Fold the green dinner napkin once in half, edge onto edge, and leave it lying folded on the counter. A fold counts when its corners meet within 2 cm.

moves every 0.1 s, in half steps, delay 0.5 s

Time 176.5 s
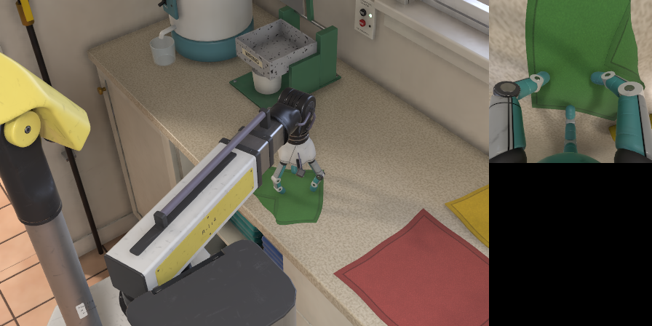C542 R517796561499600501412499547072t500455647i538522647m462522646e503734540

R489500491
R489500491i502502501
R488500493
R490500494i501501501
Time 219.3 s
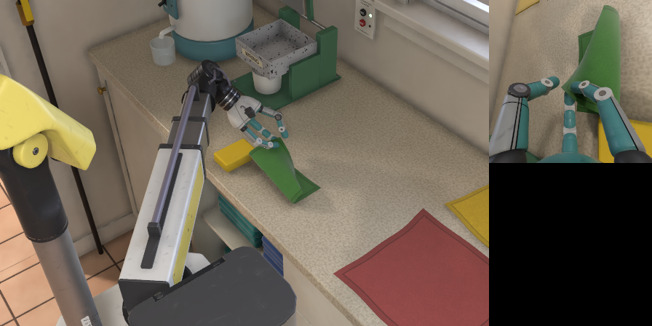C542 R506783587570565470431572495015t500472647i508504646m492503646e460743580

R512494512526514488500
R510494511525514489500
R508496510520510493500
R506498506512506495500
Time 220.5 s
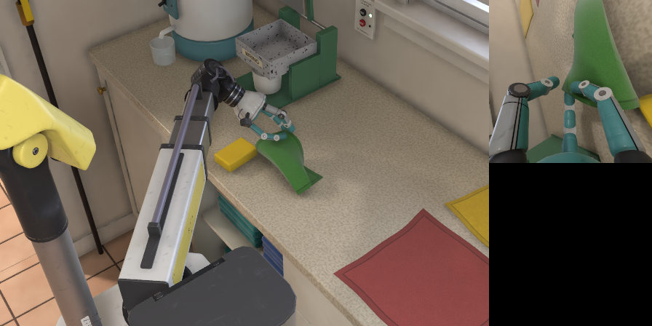C542 R512781593575562479450576542015t500472647i508504646m492503646e462743582

hold
R510498494498498499500
R522494490494498499500
R539488481488498497500
R553484478484498495500
R559482475482498494500
R559482475480498495500
R556482475480498495500
R557482474480498498500
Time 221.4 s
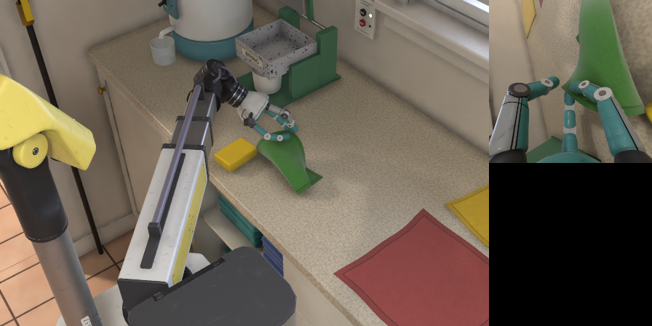C542 R515780592576561478450577540015t500472647i508504646m492503646e463743581

R559482475480498498500
R558482476480498498500
R557482478480498498500
R555482477480500498500
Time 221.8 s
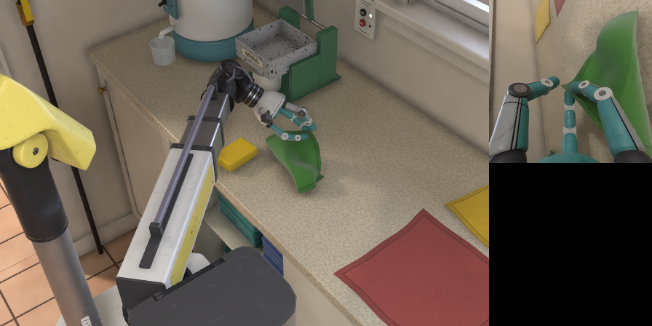C542 R527777586578555471452583528015t500472647i508504646m492503646e472743580

R556482475480500498500
R555482477480500498500
R544484480484500500500
R530488488488500500500
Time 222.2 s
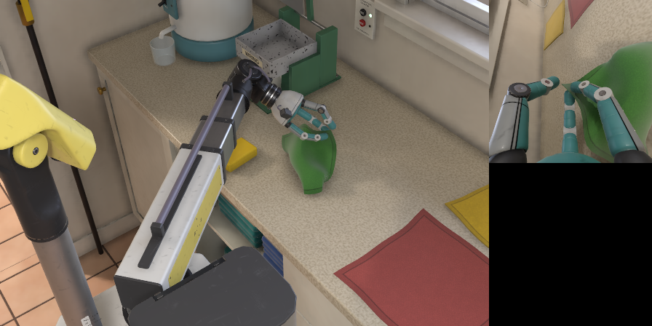C542 R539773581580549465453587516015t500472647i508504646m492503646e481743579

R516494493494500499500
hold
hold
hold
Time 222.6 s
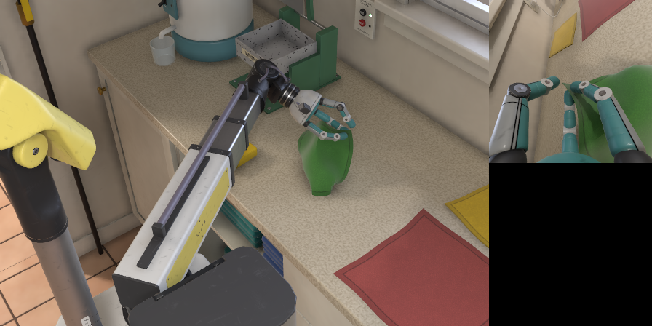C542 R550770576580544459454589504015t500472647i508504646m492503646e491743578

hold
hold
hold
hold
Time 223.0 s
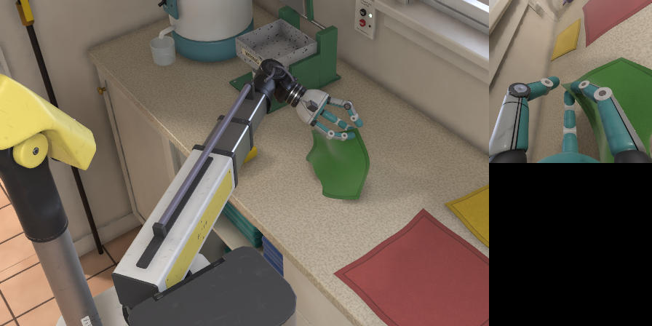C542 R553769575580542457454589501015t500472647i508504646m492503646e494743578

hold
hold
hold
hold
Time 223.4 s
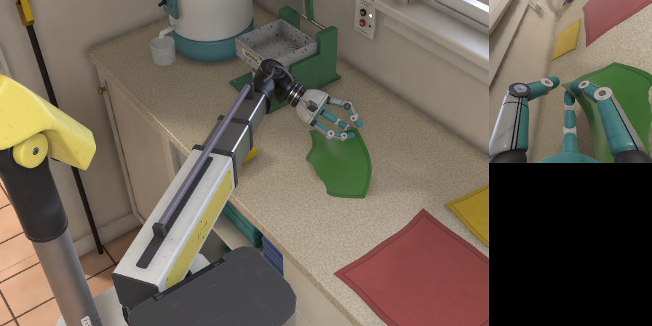C542 R553769575580542457454589501015t500472647i508504646m492503646e494743578

R494494499498500496500
R487486499496498495500
R479478497493498491500
R473472495491498488500
R471468494489498487500
R469468493489496487500
R469468493489496487500
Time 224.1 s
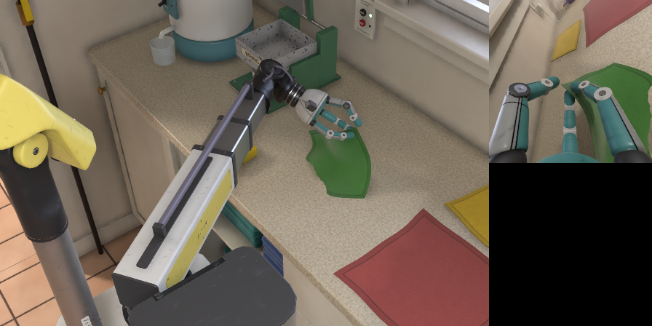C542 R552768575581541457455589500015t500472647i508504646m492503646e494743578

R468468495489498487500
R469468498489498487500
R472468497489498487500
R469468498489498487500
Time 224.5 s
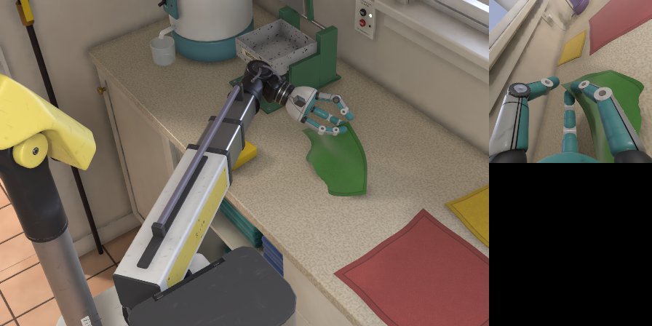C542 R547762574584531456462592493015t500472647i508504646m492503646e488743578

R469468498491498488500
R475474499492498490500
R483480497493498491500
hold
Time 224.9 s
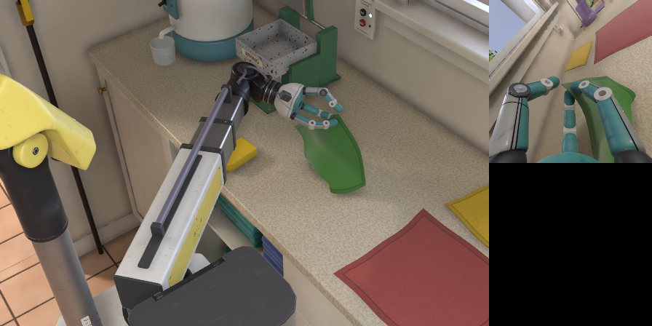C542 R541755573588520456471595486015t500472647i508504646m492503646e480743576

R497496498
hold
hold
hold
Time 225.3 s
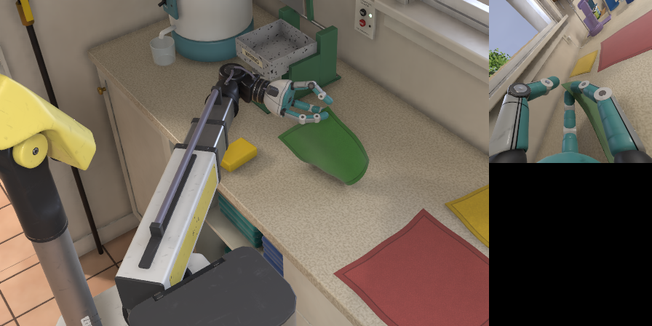C542 R535750573589511457478595479015t500472647i508504646m492503646e474743575

hold
hold
hold
hold
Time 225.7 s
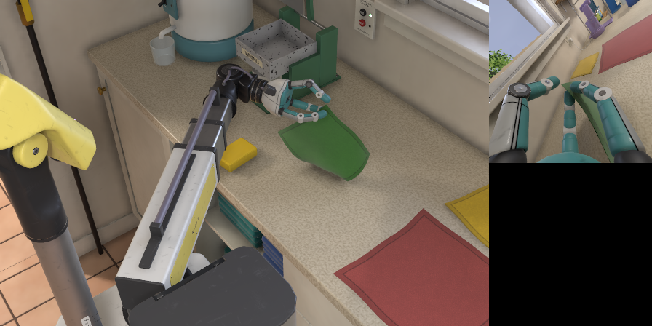C542 R534749572590509457480596479015t500472647i508504646m492503646e473743575

hold
hold
hold
hold
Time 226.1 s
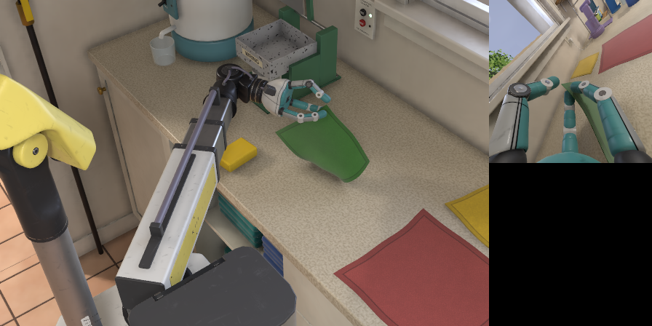C542 R535749572590509457480596479015t500472647i508504646m492503646e473743575

hold
hold
hold
hold
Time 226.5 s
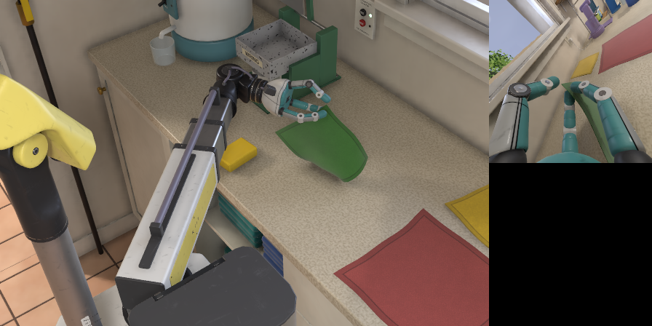C542 R535749572590509457480596479015t500472647i508504646m492503646e473743575

hold
hold
hold
hold
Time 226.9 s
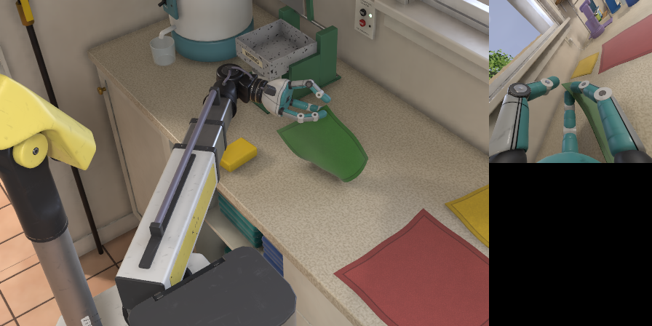C542 R535749572590509457480596479015t500472647i508504646m492503646e473743575

hold
hold
hold
hold
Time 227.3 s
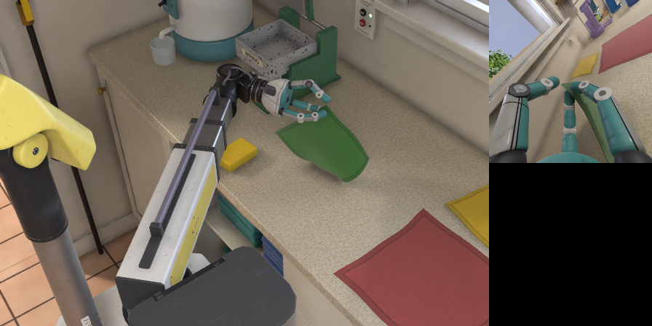C542 R535749572590509457480596479015t500472647i508504646m492503646e473743575

hold
hold
hold
R496504500499498502500
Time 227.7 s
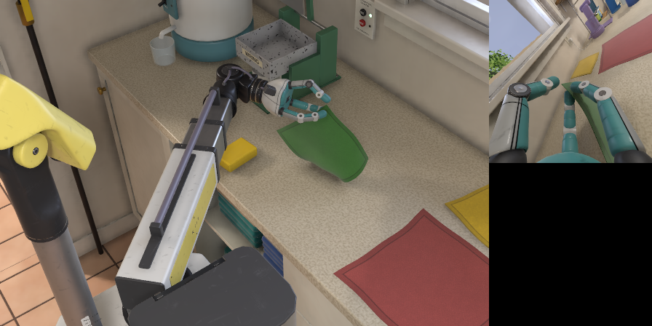C542 R535749572590509457480596479015t500472647i508504646m492503646e473743575

R489508498500496504500
R480516495499494509500
R472522493500490512500
R467526492501488514500
R466526491501490514500
R466526491501490514500
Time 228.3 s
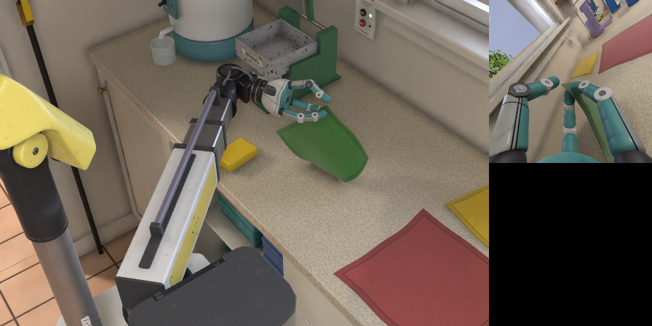C542 R534749572590510457479595478015t500472647i508504646m492503646e473743575

R467526492501490514500
R467526492501488514500
R468526495501488514500
R466528494498488515500
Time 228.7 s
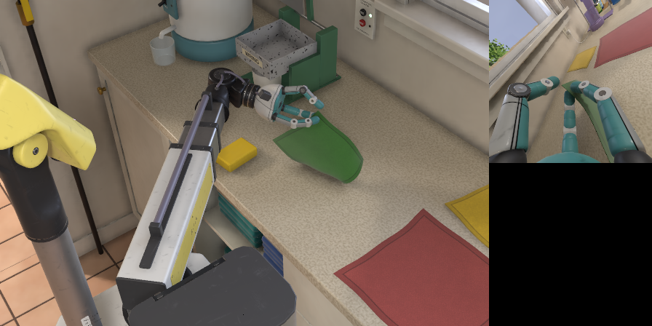C542 R528754571591518463473593477015t500472647i508504646m492503646e466743569

R467528492498490515500
R467526492499488513500
R468526495499488513500
R475520495500492512500
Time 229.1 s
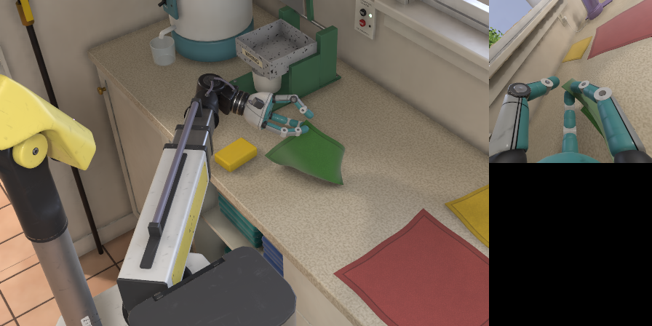C542 R523758570592525469467591475015t500472647i508504646m492503646e462743564

R485514498500494507500
R493508500500496504500
hold
hold
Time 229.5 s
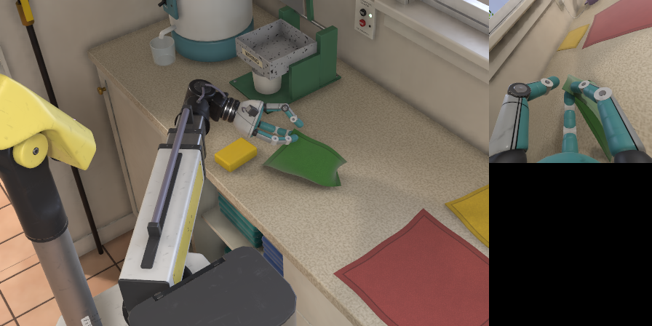C542 R515765569591535478459587471015t500472647i508504646m492503646e455743557

hold
hold
hold
hold
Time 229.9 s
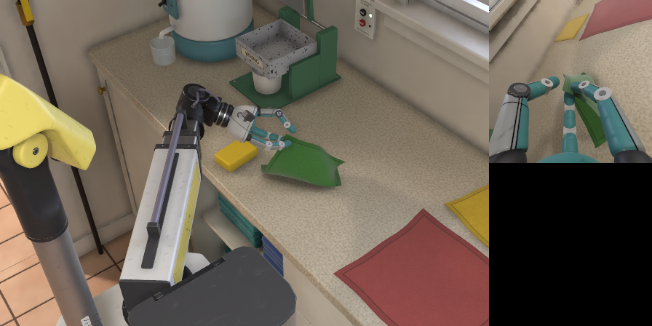C542 R512767569590540481456584469015t500472647i508504646m492503646e454743555

hold
hold
R497504501499498502500
R495508501497496505500
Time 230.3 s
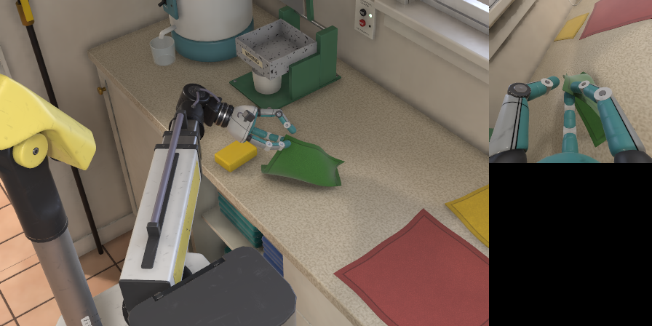C542 R512767569590540481456584469015t500472647i508504646m492503646e454743555

R489516503494492510500
R485524505489488514500
R484528507487486518500
R483528509490486517500
R485528510490486517500
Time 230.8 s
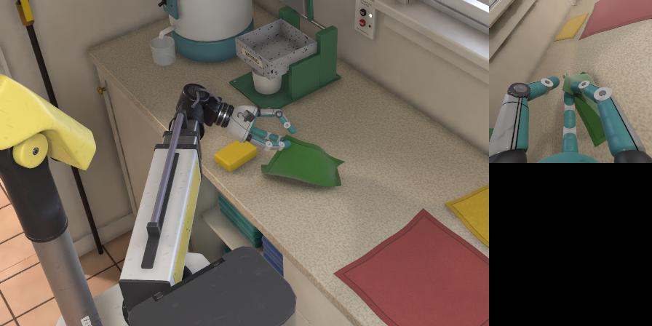C542 R512768569590541482456584468015t500472647i508504646m492503646e454743555

R486528508490486517500
R488528509489484519500
R485530510489484519500
R485530510489484519500
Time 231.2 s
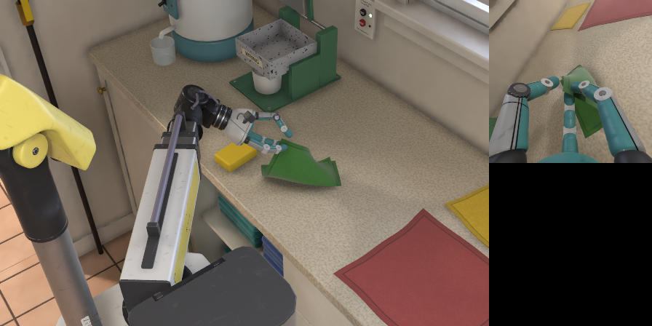C542 R509772570587547485451577460015t500472647i508504646m492503646e453743554

R485528510491484520500
R486528508491482520500
R487528506491482520500
R486528508491482520500
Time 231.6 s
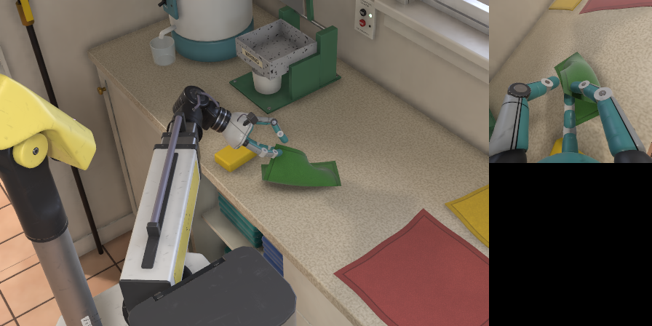C542 R506778572582557490447568449015t500472647i508504646m492503646e453743553

R486528508491484520500
R489522507493486517500
R492514505496490511500
R496508502
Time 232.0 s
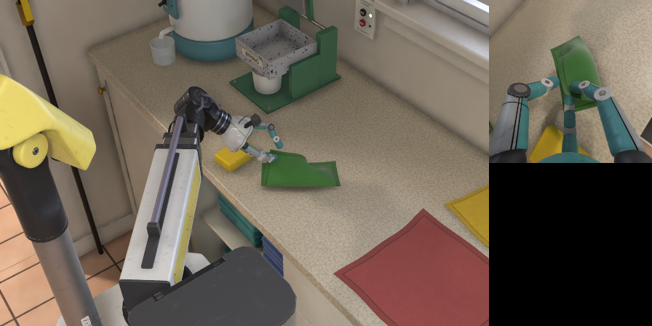C542 R502785574573568495445555437015t500472647i508504646m492503646e454743552

hold
hold
hold
R500496500502506497500
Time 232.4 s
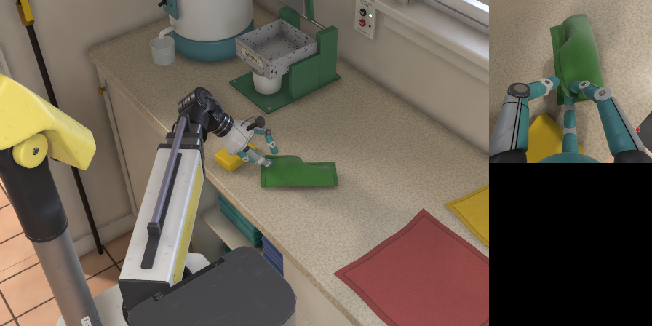C542 R500790576565576498447544428015t500472647i508504646m492503646e456743552

R503492499504512493500
R507486500509518489500
R510482499510520487500
R510480499511522486500
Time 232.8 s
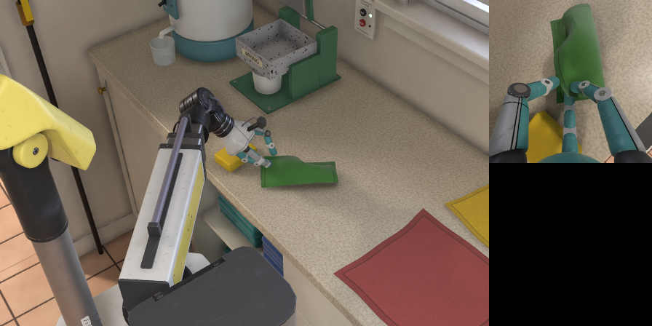C542 R499790576564577499447543427015t500472647i508504646m492503646e457743552

R509480496511524486500
R510480494514524485500
R509480493514522485500
R507480497514522485500
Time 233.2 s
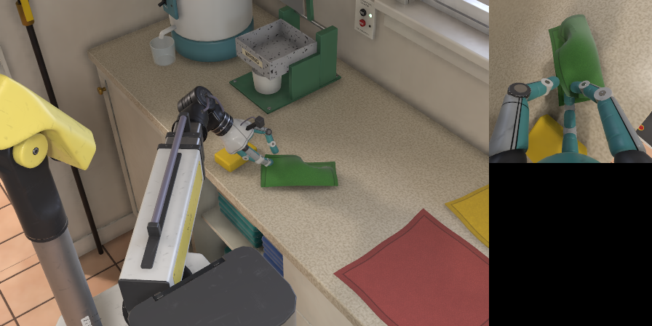C542 R501788575568573495442550436015t500472647i508504646m492503646e455743554

R507480497511522486500
R508484498510518487500
R507488497508512491500
R504492498
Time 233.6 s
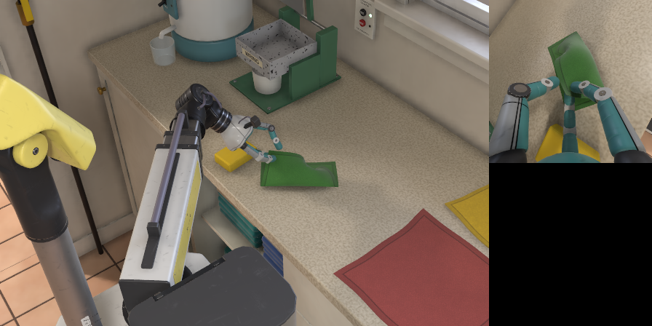C542 R503784575574567490439560449015t500472647i508504646m492503646e455743555

R500496500501504498500
hold
R500500500500500500500
hold
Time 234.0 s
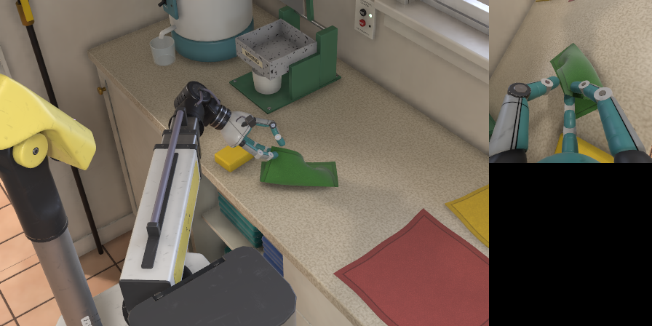C542 R504780574578561485439569462015t500472647i508504646m492503646e454743558

hold
R503496499499502497500
R507488497502504492500
R513478494504506486500
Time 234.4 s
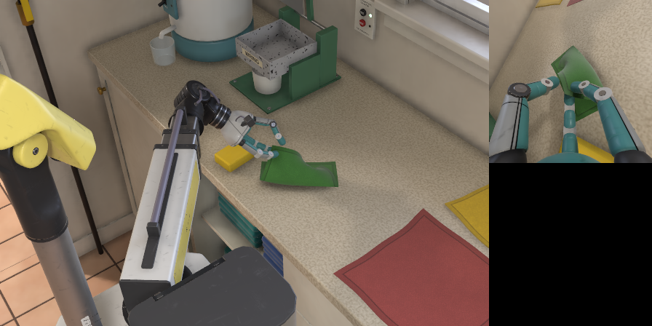C542 R504780574578560484439571464015t500472647i508504646m492503646e453743559

R520468491505508480500
R523464488506510478500
R523462488507510476500
R524462486507508476500
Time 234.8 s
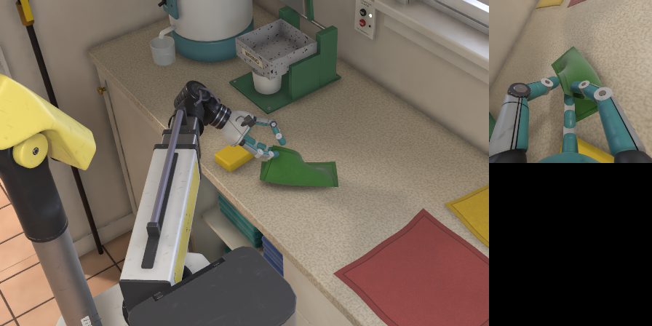C542 R505779573579559484440571465015t500472647i508504646m492503646e454743558

R525462485507508476500
R525462482509508477500
R525462482509508477500
R526460483507508476500
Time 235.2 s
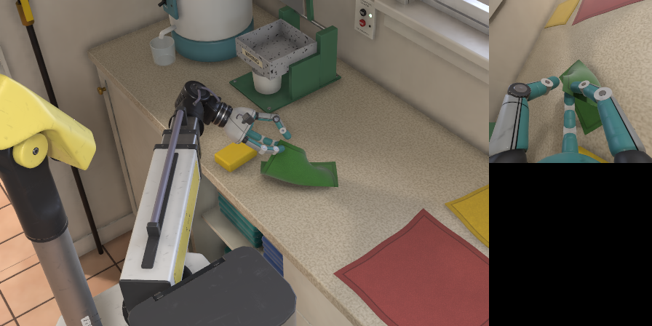C542 R509773571585549481448580471015t500472647i508504646m492503646e454743558

R529460487506508478500
R526462488506506478500
R524462486508506479500
R524460486509506477500
